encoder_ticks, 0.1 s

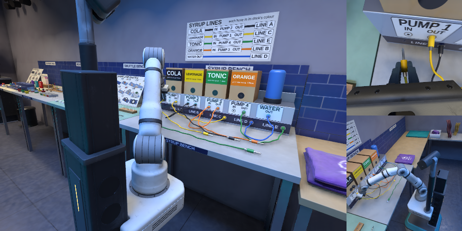R joints -44 28 80 -16 46 31, 579 448 121, 46 18 -87, 36 -93 0, 14. Torso joints 331. Base. Camera -331 -458 348, 72 64 -27, 67 -74 4
1543,2361,2954,1871,2575,2402,14,331,0,0,2048

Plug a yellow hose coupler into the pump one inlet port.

1538,2401,2897,1818,2618,2515,0,331,0,0,2048
